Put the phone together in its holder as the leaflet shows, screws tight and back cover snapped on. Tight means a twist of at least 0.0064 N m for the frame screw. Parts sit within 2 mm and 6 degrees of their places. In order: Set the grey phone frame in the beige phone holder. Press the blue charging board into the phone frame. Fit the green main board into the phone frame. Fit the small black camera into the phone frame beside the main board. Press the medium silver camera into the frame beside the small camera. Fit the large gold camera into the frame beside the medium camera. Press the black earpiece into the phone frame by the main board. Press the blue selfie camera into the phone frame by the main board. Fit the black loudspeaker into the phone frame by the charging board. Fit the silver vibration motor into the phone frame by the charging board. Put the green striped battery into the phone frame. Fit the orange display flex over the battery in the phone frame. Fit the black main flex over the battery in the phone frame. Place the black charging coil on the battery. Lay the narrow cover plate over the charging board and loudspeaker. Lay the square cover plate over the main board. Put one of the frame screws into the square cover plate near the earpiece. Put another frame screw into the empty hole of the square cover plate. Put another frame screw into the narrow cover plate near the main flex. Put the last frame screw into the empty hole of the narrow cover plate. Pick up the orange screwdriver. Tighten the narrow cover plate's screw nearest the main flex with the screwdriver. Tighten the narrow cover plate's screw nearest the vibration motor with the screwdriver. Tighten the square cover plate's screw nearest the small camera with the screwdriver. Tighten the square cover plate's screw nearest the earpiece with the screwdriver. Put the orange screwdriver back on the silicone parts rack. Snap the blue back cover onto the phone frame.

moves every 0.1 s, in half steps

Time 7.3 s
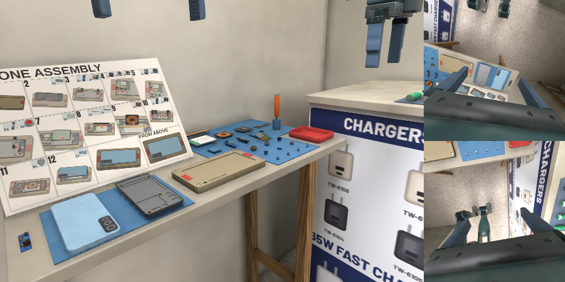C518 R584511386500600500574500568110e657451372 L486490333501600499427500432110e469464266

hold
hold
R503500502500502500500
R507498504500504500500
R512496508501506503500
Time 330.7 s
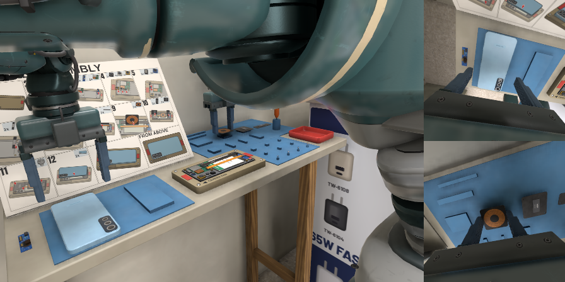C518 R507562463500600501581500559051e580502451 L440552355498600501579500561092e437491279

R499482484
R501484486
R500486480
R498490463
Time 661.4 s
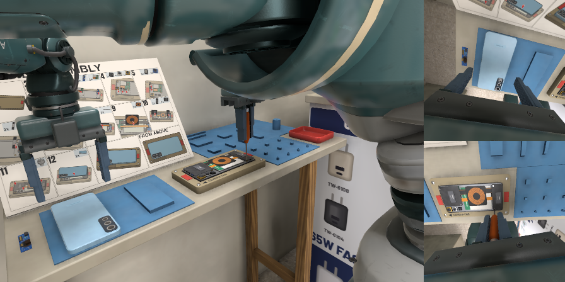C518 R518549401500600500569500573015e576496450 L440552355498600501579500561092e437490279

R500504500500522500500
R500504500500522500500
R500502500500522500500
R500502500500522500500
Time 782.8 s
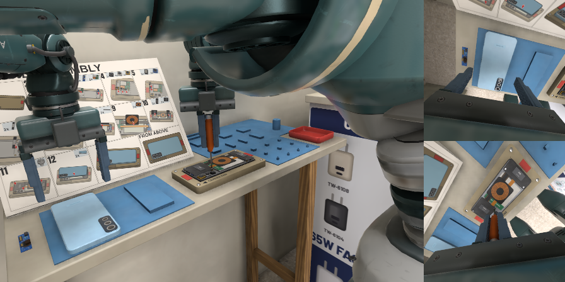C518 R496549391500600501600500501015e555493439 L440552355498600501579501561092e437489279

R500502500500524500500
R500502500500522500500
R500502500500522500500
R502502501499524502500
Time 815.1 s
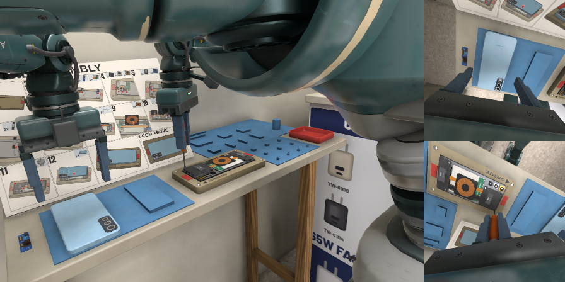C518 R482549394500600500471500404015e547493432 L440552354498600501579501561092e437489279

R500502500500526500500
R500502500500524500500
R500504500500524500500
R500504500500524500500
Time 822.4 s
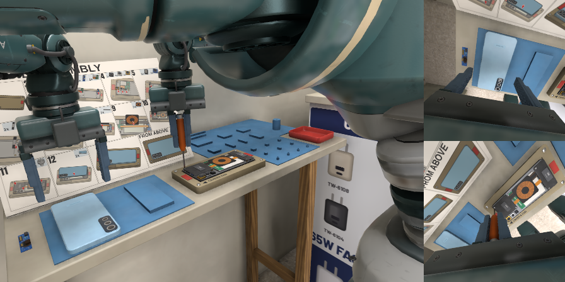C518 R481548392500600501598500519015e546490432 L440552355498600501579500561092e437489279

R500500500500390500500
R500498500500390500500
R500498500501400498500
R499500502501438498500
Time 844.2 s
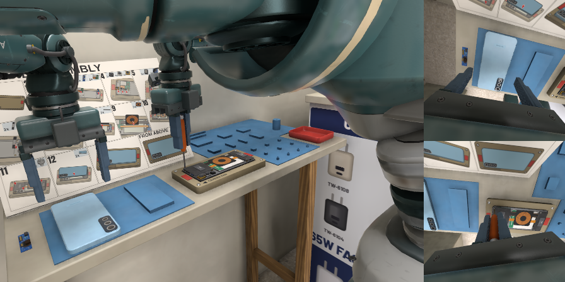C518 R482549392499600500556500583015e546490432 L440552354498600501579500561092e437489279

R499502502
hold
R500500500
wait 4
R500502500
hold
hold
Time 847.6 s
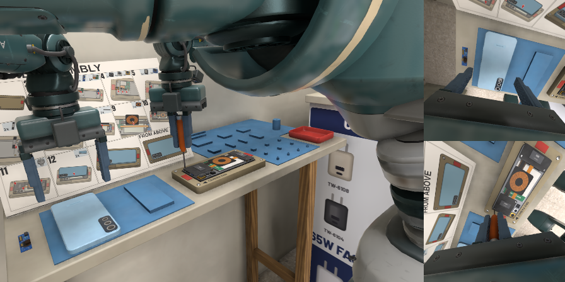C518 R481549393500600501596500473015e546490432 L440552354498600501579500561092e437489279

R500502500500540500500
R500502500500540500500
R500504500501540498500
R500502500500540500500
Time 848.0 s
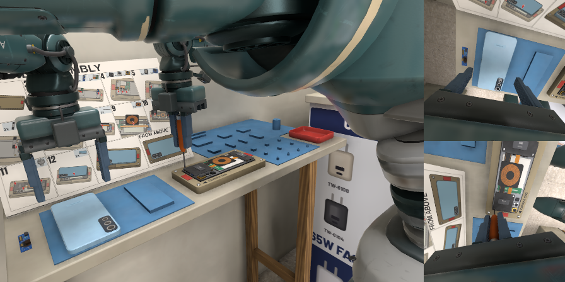C518 R481549393501600501584500446015e546490432 L440552354498600501579500561092e437489279

R500502500500538500500
R500504500500540500500
R501502498500540500500
R501502498500540500500
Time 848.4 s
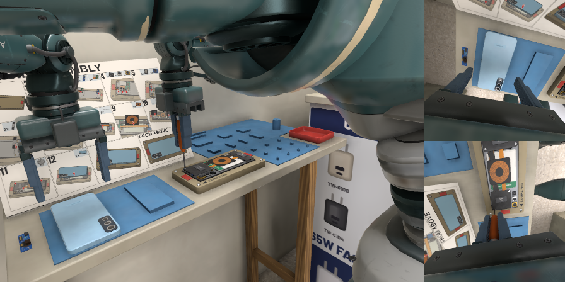C518 R481549393500600500566500424015e547490432 L440552355498600501579500561092e437489279

R501502498500540500500
R501504498500538500500
R501502498500538500500
R501502498500540500500
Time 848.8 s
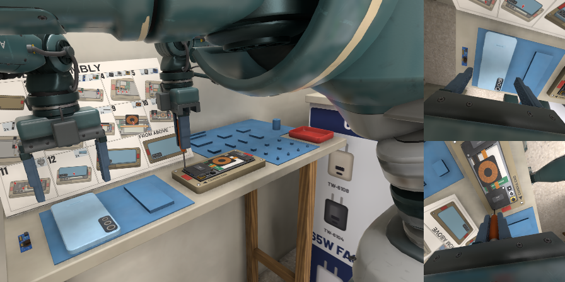C518 R481549394500600500542500409015e547490432 L440552355498600501579500561092e437489279

R500502500498540499500
R500504500498538499500
R500502497501538498500
R500502497501540498500
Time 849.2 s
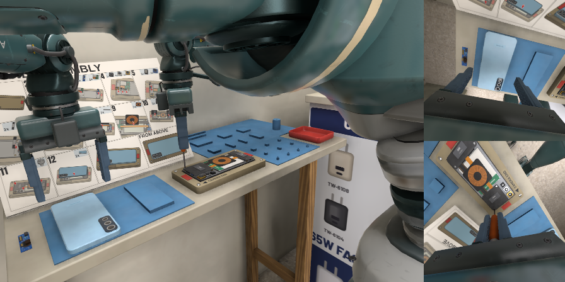C518 R481549394501600501514500401015e547491432 L440552355498600501579501561092e437489279

R501502498500540500500
R501502498499540502500
R501502498500540500500
R500502500498538499500
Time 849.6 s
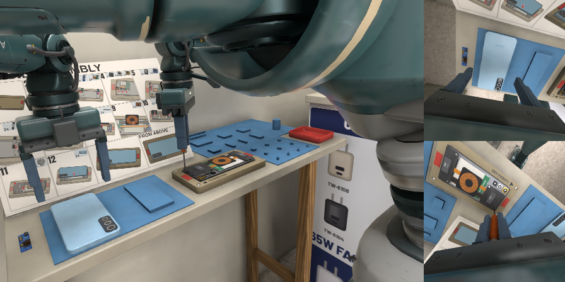C518 R482549394500600500485500401015e547491432 L440552355498600501579500561092e437489279

R500504500498538499500
R501502498500540500500
R498502499501540498500
R498502499501538498500
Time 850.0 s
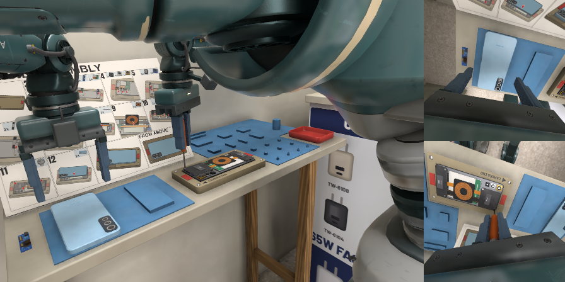C518 R482549394501600500458500409015e546491432 L440552355498600501579501561092e437489279

R500504500500538500500
R500502500499540502500
R500502500498540499500
R500502500500540500500
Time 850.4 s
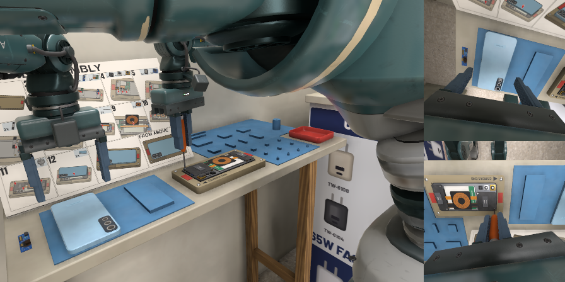C518 R482549394501600499434500425015e546491432 L440552355498600501579500561092e437489279

R500504500500538500500
R500504500500538500500
R500502500500540500500
R500502500500540500500
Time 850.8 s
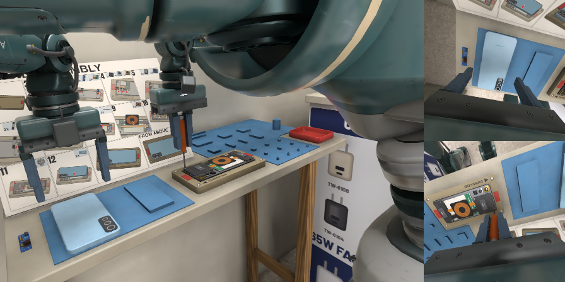C518 R482549394500600499417500444015e547491432 L440552355498600501579500561092e437489279

R500504500500540500500
R498502499501538498500
R498502499501538498500
R500504500498538499500
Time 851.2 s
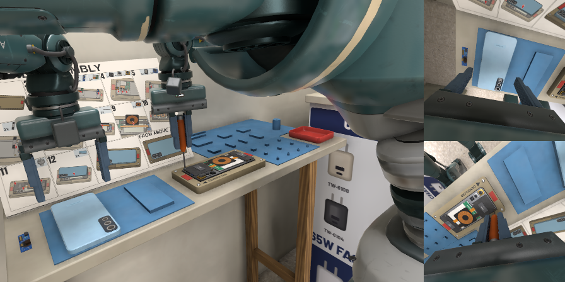C518 R483549394500600500404500473015e546491432 L440552355498600501579500561092e437489279

R500504500499538502500
R500502500500540500500
R500502500500540500500
R499504502498540499500
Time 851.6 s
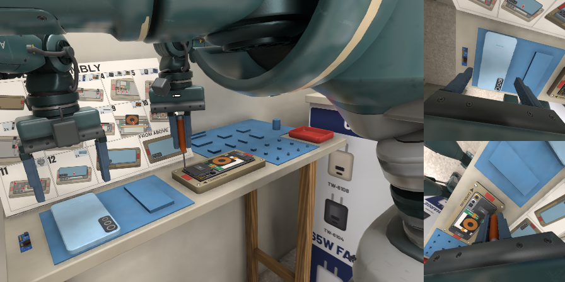C518 R483549394500600500400500502015e546492432 L440552354498600501579500561092e437489279

R499504502498538499500
R500502500500538500500
R500502500500538500500
R500502500500540500500
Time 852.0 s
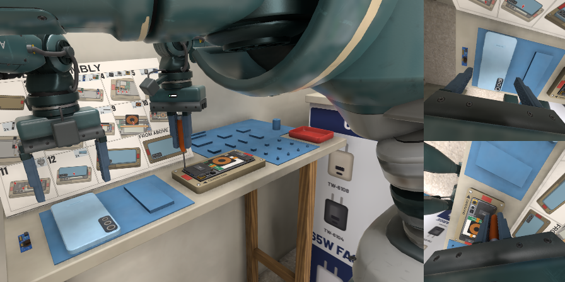C518 R483549394500600499404500529015e546492432 L440552355498600501579500561092e437489279

R500504500500540500500
R500504500500538500500
R500502500500538500500
R500502500500530500500
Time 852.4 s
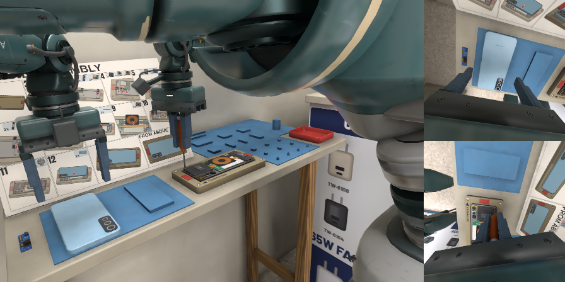C518 R483549393499600500416499555015e546492432 L440552355498600501579500561092e437489279

R500502500500516500500
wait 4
R500500500
hold
R500498500
R499494502498492499500
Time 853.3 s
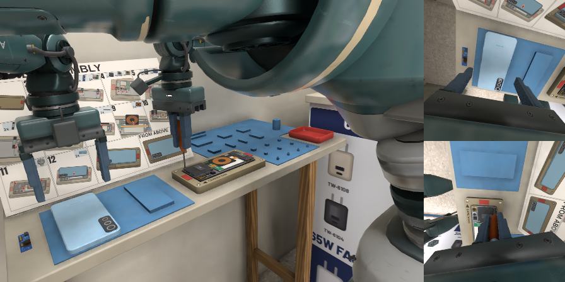C518 R483549393499600500419499558015e546492432 L440552355499600501579500561092e437489279

R499494502498456499500
R500496500500416500500
R500500497502396501500
R498500499500394500500
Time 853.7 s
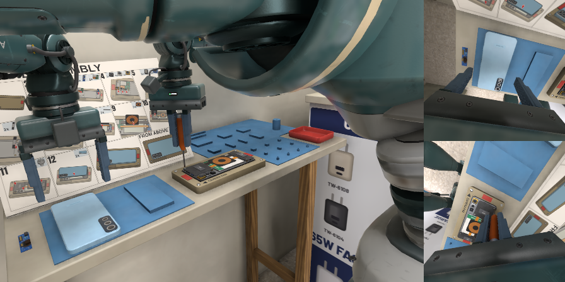C518 R483548394500600499401500512015e546491432 L440552355498600501579500561092e437489279

R500498500500392500500
R500498500500392500500
R500500500500392500500
R500500500500392500500
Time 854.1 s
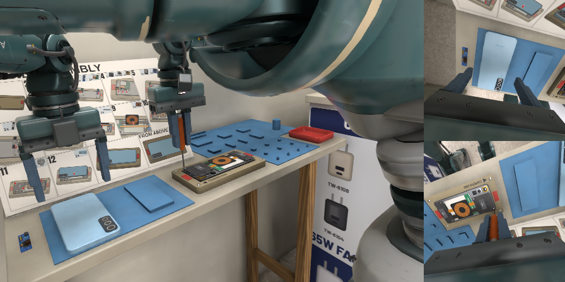C518 R482548394501600499422500438015e546491432 L440552355498600501579501561092e437489279

R502500501500392500500
R502500501500392500500
R500500500500394500500
R498500499500392500500
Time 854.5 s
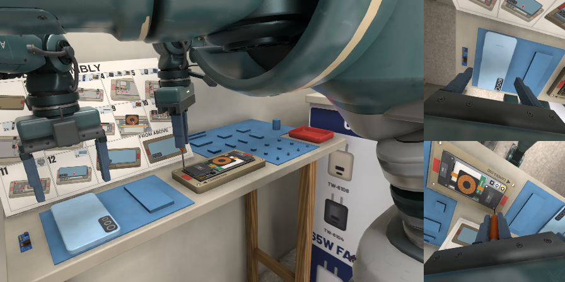C518 R481548394501600500489500401015e546490432 L440552355498600501579501561092e437489279

R498500499500392500500
R502500501499392502500
R503500500499394502500
R500500500500394500500
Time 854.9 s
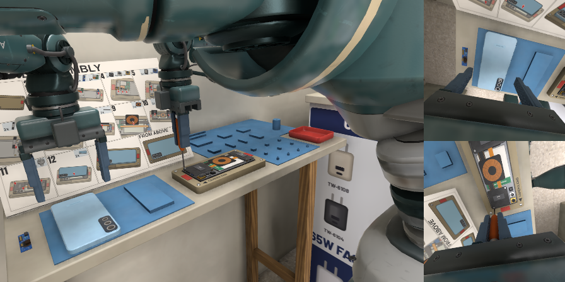C518 R481548393500600500555500417015e546490432 L440552355499600501579500561092e437489279

R498500499501392498500
R500502500500392500500
R500500500500392500500
R500500500500394500500
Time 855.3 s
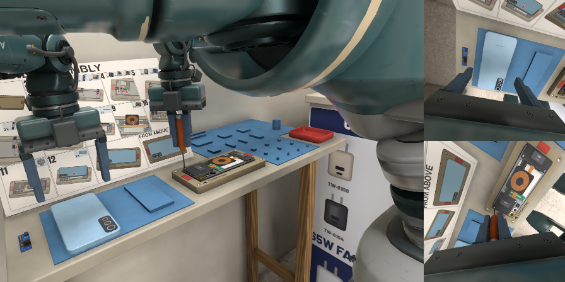C518 R481548392500600501598500480015e546489432 L440552354499600501579500561092e437489279

R500498500500392500500
R499500502500392500500
R499500502500392500500
R500500500500400500500
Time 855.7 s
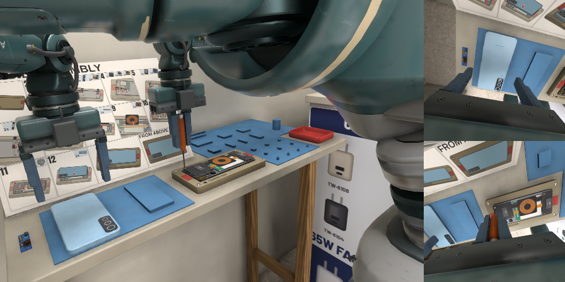C518 R482548392499600501583500556015e546489432 L440552355498600501579501561092e437489279

R499500502500436500500
R499502504
R498504503501496498500
hold
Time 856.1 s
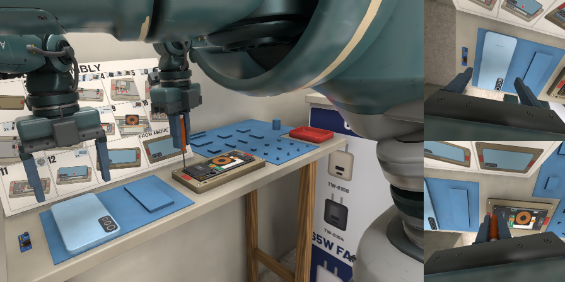C518 R482548392499600500556500583015e546489432 L440552355498600501579500561092e437489279

hold
R503500500
hold
hold
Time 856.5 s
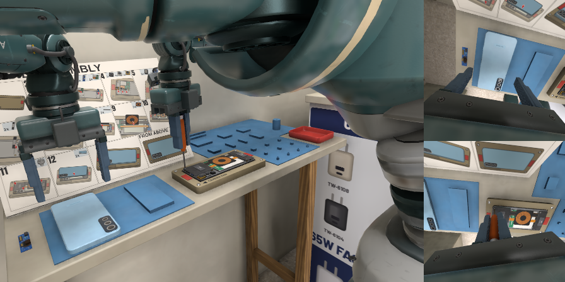C518 R482549392500600501556499583015e546489432 L440552355498600501579500561092e437489279

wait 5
R499502502
hold
hold
hold
R500502500
hold
hold
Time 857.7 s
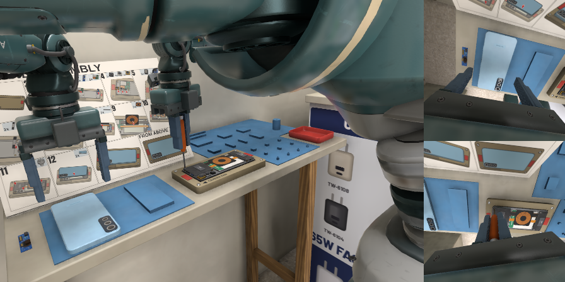C518 R482549392500600501556500583015e546489432 L440552355498600501579500561092e437489279

hold
hold
hold
hold
R500500500
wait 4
R500502500
R499502502
hold
hold
hold
R497500500
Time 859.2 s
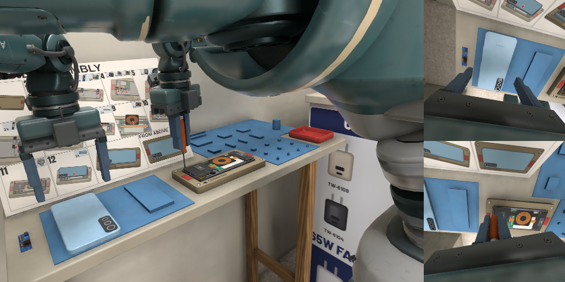C518 R482549392500600500556500583015e546489432 L440552354498600501579501561092e437489279

hold
R498500499
hold
hold
R501502498
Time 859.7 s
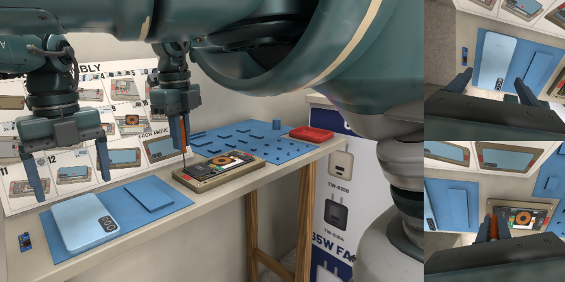C518 R482549392500600501556499583015e546489431 L440552355498600501579501561092e437489279

hold
hold
R500500500
R502500501
hold
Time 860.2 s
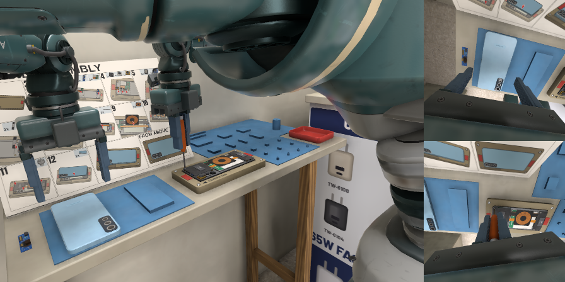C518 R482549392500600501556499583015e546489432 L440552355498600501579500561092e437489279

R500502503
R499502502
R499502502500500500500
R499502502
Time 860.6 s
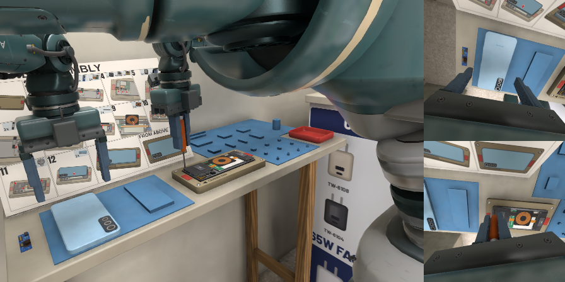C518 R482549392500600500556500583015e546489432 L440552354498600501579501561092e437489279

hold
hold
R499500502
R500500500
hold
hold
hold
hold
R500502500
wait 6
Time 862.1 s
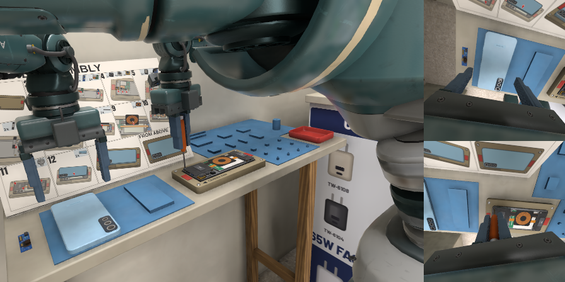C518 R482549392500600501556500583015e546489432 L440552355498600501579500561092e437489279

hold
R500504500500504500500
R500504500500514500500
R500502500500520500500
R500502500500522500500
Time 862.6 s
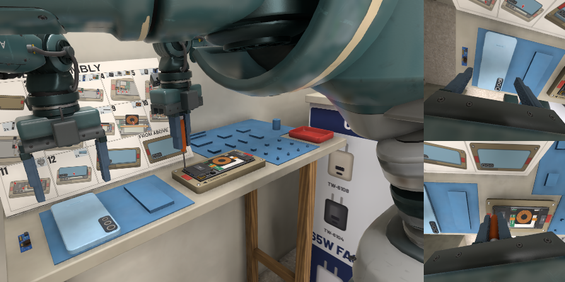C518 R482549392500600501562500578015e546489432 L440552355498600501579501561092e437489279

R500504500500524500500
R500504500500524500500
R500502500500524500500
R500502500500524500500
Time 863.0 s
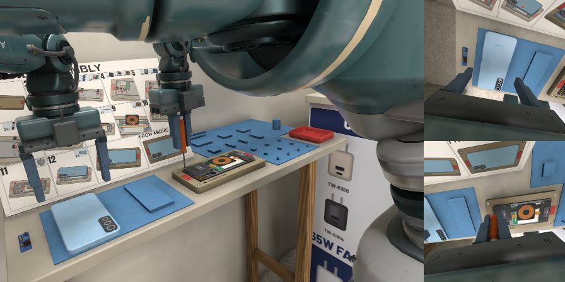C518 R482549392500600501575500566015e546489432 L440552354498600501579501561092e437489279

R500504500500522500500
R500504500500522500500
R500502500500524500500
R500502500500524500500
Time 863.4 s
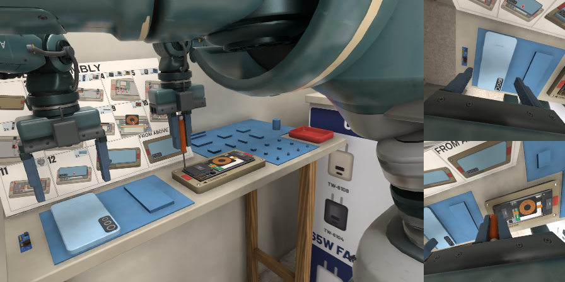C518 R482549392500600501585500553015e546489432 L440552355498600501579501561092e437489279

R500504500500524500500
R500504500500524500500
R500502500500522500500
R500502500500522500500
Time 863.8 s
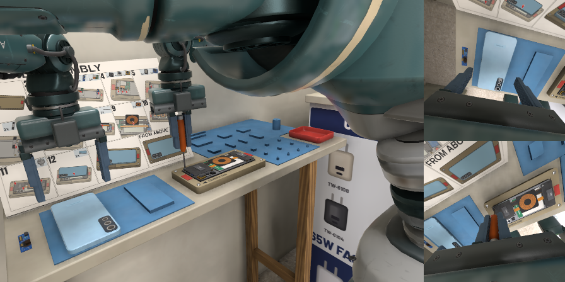C518 R481549392500600501592500538015e546489432 L440552355498600501579501561092e437489279

R500504500500524500500
R500504500500524500500
R500502500500524500500
R500502500500524500500
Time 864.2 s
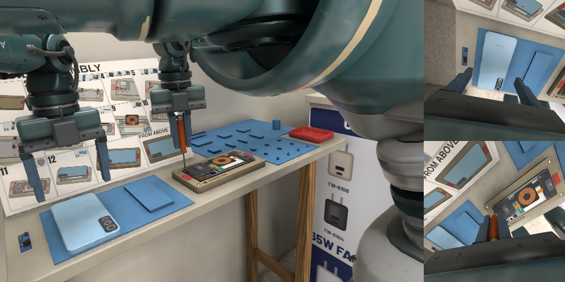C518 R481549392500600501598500522015e546489432 L440552354498600501579501561092e437489279

R500504500500524500500
R500504500500522500500
R500502500500522500500
R500502500500524500500
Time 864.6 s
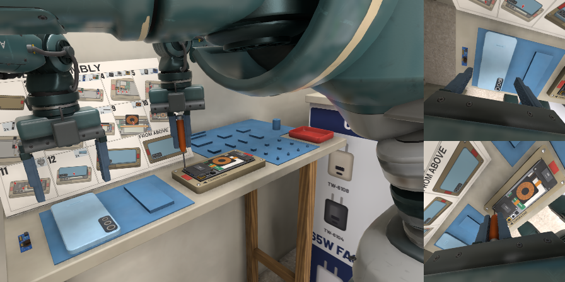C518 R481549393500600501600499505015e546490432 L440552354498600501579501561092e437489279

R502504501499524502500
R502504501499524502500
R500502500500524500500
R500502500501524498500
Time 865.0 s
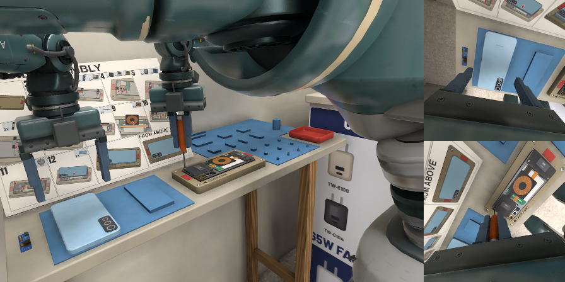C518 R481549393500600500599500488015e546490432 L440552355498600501579501561092e437489279

R500504500501522498500
R500504500500522500500
R500502500500524500500
R500502500500524500500
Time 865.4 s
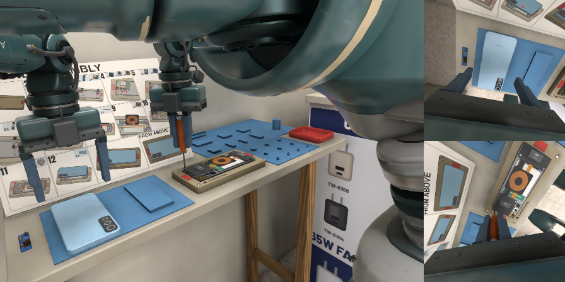C518 R481549393500600501596500472015e546490432 L440552355498600501579501561092e437489279

R500504500500524500500
R500504500500524500500
R500502500500524500500
R500502500500522500500
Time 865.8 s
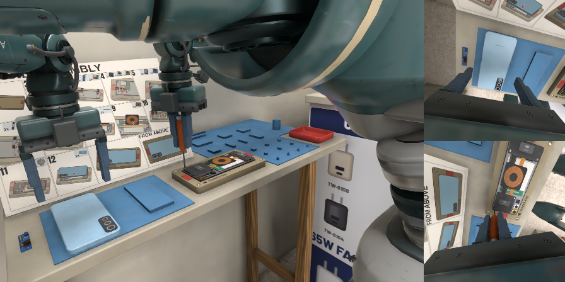C518 R481549393501600501590500456015e546490432 L440552355498600501579501561092e437489279

R500504500500522500500
R500504500500524500500
R500502500500524500500
R500502500500524500500
